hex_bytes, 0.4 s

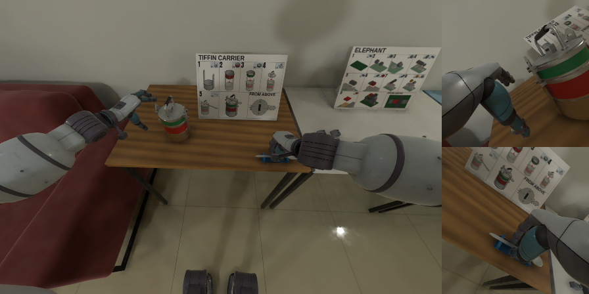R 228 528 342, 0 100 5, 1 -5 100, 10, tips 22 42 154, 30 72 155, 6 73 155. L -340 466 536, 19 82 54, -26 57 -78, 119, tips 22 14 151, 29 -128 154, 5 -130 155. Base. Head 3 54. Camera 559, 0 81 59, 100 0 0

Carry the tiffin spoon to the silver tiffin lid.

76E7FB7FF800800800D5C7FF7E180080083380180082E800800800800800800800000800800800800800800800800800800800800800800
